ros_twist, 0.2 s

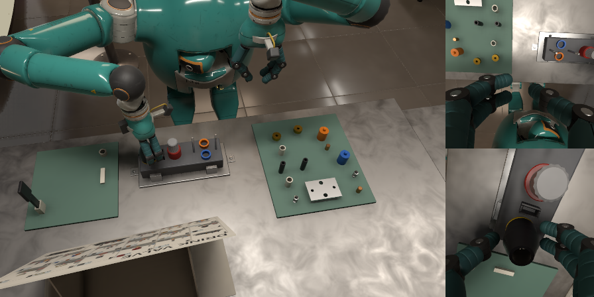R 449 -188 87, 1 1 -100, 93 38 1, 48, tips 0 -33 146, 12 32 146, -12 32 147. L 431 86 289, 0 0 -100, 0 -100 0, 18, tips 0 19 143, 12 -16 145, -12 -16 145. Base. Camera 979 -81 821, -56 9 -82, 16 99 1

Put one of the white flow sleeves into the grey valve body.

right_twist: {linear: {x: 0.001, y: -0.004, z: 0.005}, angular: {x: 0.00, y: 0.00, z: -0.02}}
right_gripper: {position: 0.048}
right_thumb: {thumb_x: 0.000, thumb_y: 0.000, thumb_z: 0.000}
right_index: {index_x: 0.000, index_y: 0.000, index_z: 0.000}
right_middle: {middle_x: 0.000, middle_y: 0.000, middle_z: 0.000}
left_twist: {linear: {x: 0.000, y: 0.000, z: 0.000}, angular: {x: 0.00, y: 0.00, z: 0.00}}
left_gripper: {position: 0.029}
left_thumb: {thumb_x: 0.000, thumb_y: 0.026, thumb_z: 0.007}
left_index: {index_x: 0.000, index_y: -0.021, index_z: 0.006}
left_middle: {middle_x: 0.000, middle_y: -0.021, middle_z: 0.006}
cmd_vel: {linear: {x: 0.000, y: 0.000}, angular: {z: 0.00}}
